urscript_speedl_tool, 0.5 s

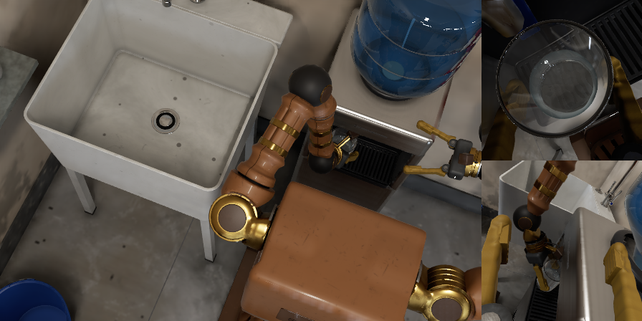R 481 1391 625, -92 19 36, 33 -18 93, 100. L 363 1679 753, 39 76 52, 80 0 -60, 81. Camera 1877, 4 92 39, 100 -5 0

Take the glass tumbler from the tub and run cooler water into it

speedl(in_tool([0.000, 0.000, 0.000, 0.00, 0.00, 0.00]), a=5) # right
rq_move(0) # right
speedl(in_tool([-0.013, 0.005, -0.011, 0.00, 0.00, 0.00]), a=5) # left
rq_move(110) # left
